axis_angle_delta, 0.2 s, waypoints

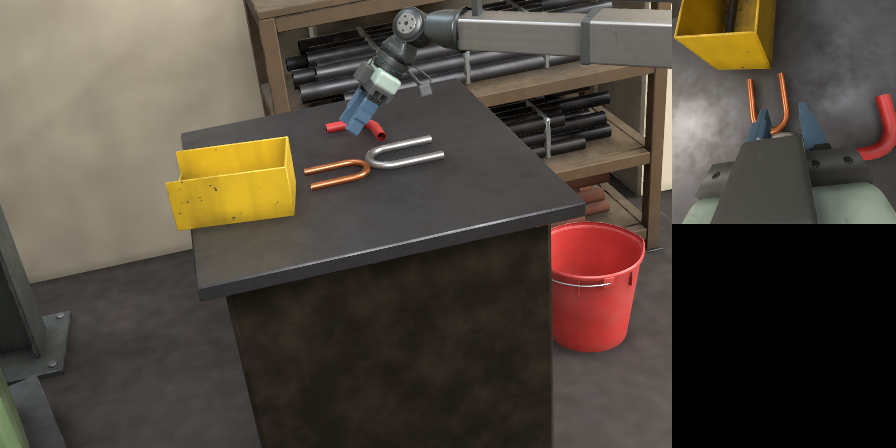R 1046 146 841, 46 48 -75, 72 -69 0, 41. Camera 129 1426 1490, 54 -69 -48, -83 -55 -13

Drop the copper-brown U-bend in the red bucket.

position: 0.2 0.2 0.0; rotation: 0.71 -0.52 -0.47 0.1
